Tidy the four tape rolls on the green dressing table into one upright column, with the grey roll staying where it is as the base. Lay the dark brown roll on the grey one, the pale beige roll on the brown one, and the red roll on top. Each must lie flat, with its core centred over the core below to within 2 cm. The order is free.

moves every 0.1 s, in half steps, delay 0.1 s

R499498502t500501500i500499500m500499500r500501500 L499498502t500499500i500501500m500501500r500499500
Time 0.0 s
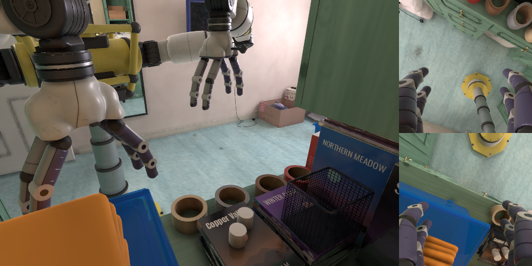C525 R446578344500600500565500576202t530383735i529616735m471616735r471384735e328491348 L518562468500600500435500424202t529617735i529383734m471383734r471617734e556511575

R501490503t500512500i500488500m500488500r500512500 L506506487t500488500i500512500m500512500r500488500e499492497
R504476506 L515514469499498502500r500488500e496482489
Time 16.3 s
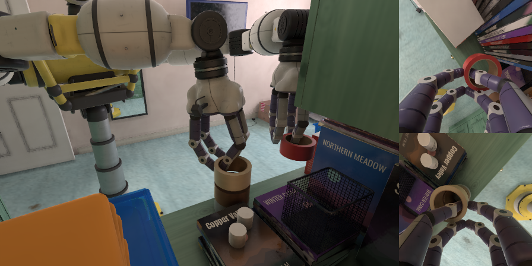C525 R515589388512599495410513542005t530485734i529515735m471510733r471491733e388507379 L569584416498599486488486402006t529517733i529486733m471491734r471510734e551518542

R502508501 L500498500
R500504500
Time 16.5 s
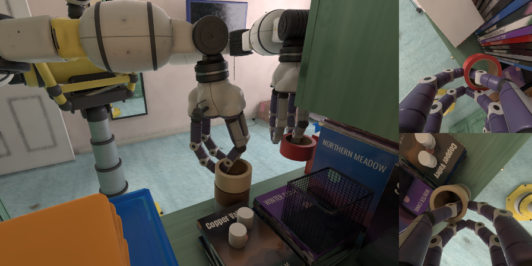C525 R516590389512599495410513542005t530485734i529515735m471510733r471491733e388508379 L569584416498599486488486402006t529517733i529486733m471491734r471510734e551518542

hold
hold
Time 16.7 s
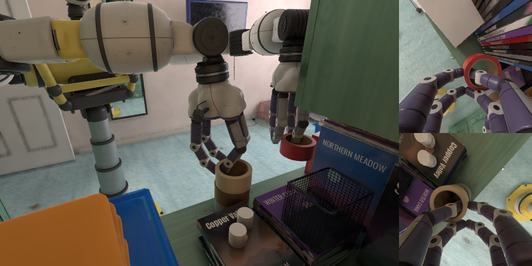C525 R516591389512599495410513542005t530485734i529515735m471510733r471491733e388508379 L569584416498599486488486402006t529517733i529486733m471491734r471510734e551518542

R501500503t500517493i500474489m500479490r500522490
Rt500506498i500491497m500493497r500508497
R501500503t500499500i500501500m500501500r500499500
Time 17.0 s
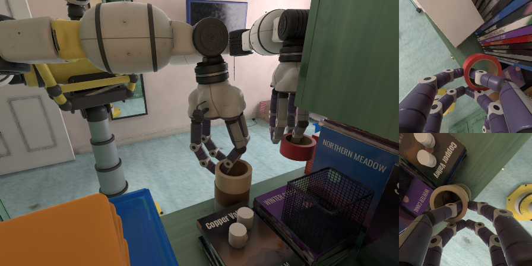C525 R516591389512599495410514542005t530484734i529515735m471510733r471490733e388508379 L569584416498599486488486402006t529517733i529486733m471491734r471510734e551518542

R501496503t500497500i500503500m500503500r500497500 L496498498
R501480503t500495500i500505500m500504500r500495500 L482488491
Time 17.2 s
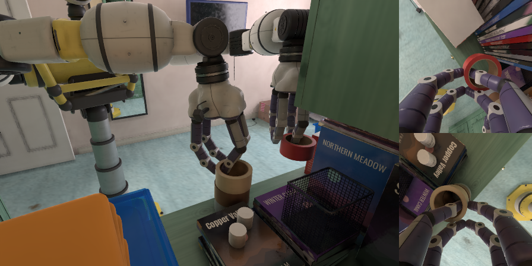C525 R516591389512599495410514542008t530483735i529517735m471512733r471489734e388508380 L569584416498599486488486402006t529517733i529486733m471491734r471510734e551518542

R499460502t500490499i500510499m500512500r500488500 L464478483
R491434500t500492500m500512501r500488501 L441466470
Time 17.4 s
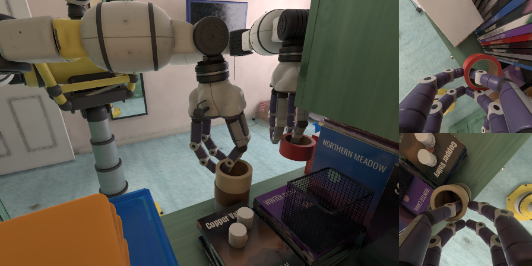C525 R516588389512599495410514542014t530480735i529519735m471514733r471487733e388506380 L567583414498599486488486402006t529517733i529486733m471491734r471510734e550517541

R477422498t500496500i500505500m500510501r500490501 L427464463
R448434493 L418466459
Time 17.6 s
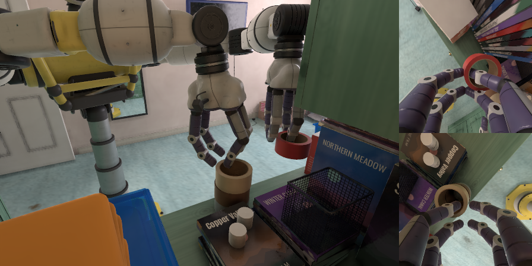C525 R515581389513599494411514542027t530473735i529526734m471522734r471478734e386501379 L560579411498599486488486402006t529517733i529486733m471491734r471510734e549515538

R418460490 L414470457
R401478488r500499500 L412476456502502501500
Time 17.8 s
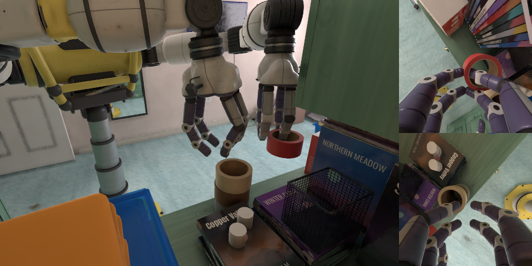C525 R508574389513599494411515542027t530474735i529526735m471525734r471475734e378497373 L551576407499599486488486402006t529517733i529486733m471491734r471510734e547513533

R397484488 L411484455502502501500
R396488490 L409490454
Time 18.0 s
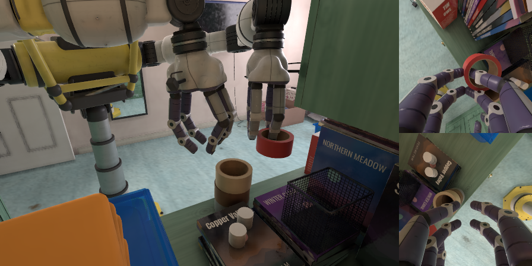C525 R498572387514599493411516542026t530474735i529526735m471525734r471475734e368495366 L542574402499599487487487402006t529517733i529486733m471491734r471510734e544511528

R397490488e417484451 L411494455
R400488487 L416498458
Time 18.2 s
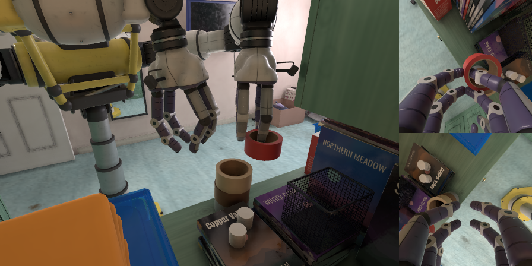C525 R487571387515599493411517542026t530474735i529526735m471525734r471475734e358493360 L532573397499599487487487402006t529517733i529486733m471491734r471510734e541510522

R405488490 L423502461
R419492492 L438508468
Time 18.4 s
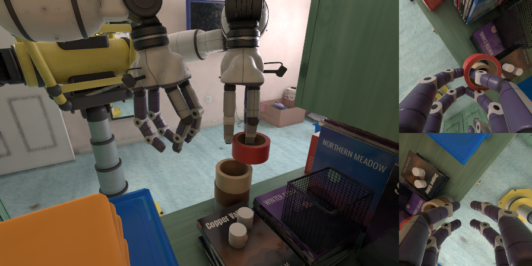C525 R476569385515599493411517542026t530474735i529526735m471525734r471475734e349492356 L523573393499599487487487402006t529517733i529486733m471491734r471510734e538510518

R438496495 L458512477500500500500
R468498498 L482510491
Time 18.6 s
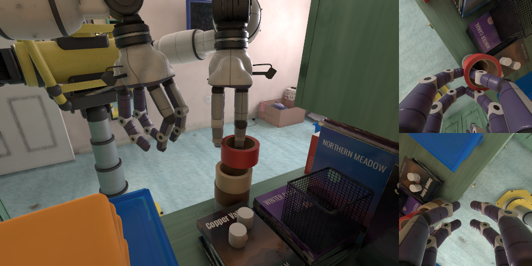C525 R468568385515599493411516542026t530474735i529526735m471525734r471475734e343491353 L517574389500599487487487402006t529517733i529486733m471491734r471510734e536510514

R489500499 L496504498
hold
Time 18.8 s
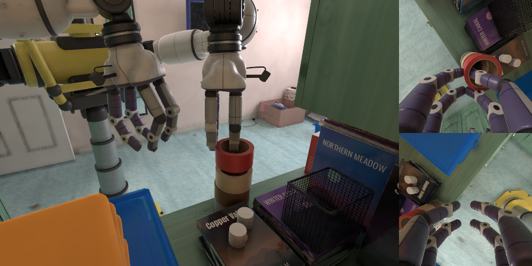C525 R465568385514599494411516542026t530474735i529526735m471525734r471475734e342491352 L516575389500599488487488402006t529517733i529486733m471491734r471510734e536510514

hold
L500498500499500502500
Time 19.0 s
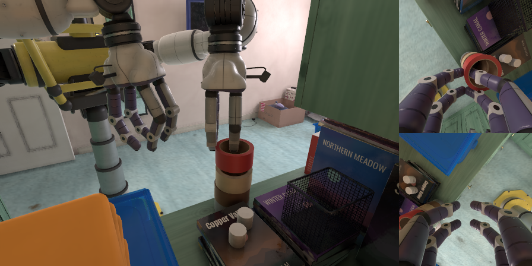C525 R465568385513599495411514542026t530474735i529526735m471525734r471475734e342492353 L516575389500599487487487402006t529517733i529486733m471491734r471510734e536511514

hold
L500504500
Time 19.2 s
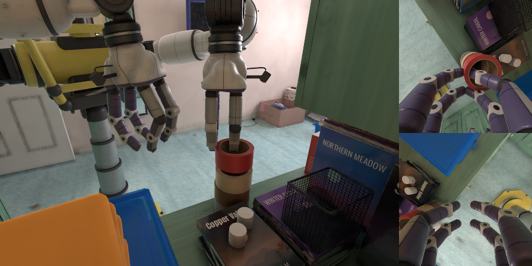C525 R465568384513599495411514542026t530474735i529526735m471525734r471475734e342492353 L516575389499599487487487402006t529517733i529486733m471491734r471510734e536511514

L500514500
L500522500
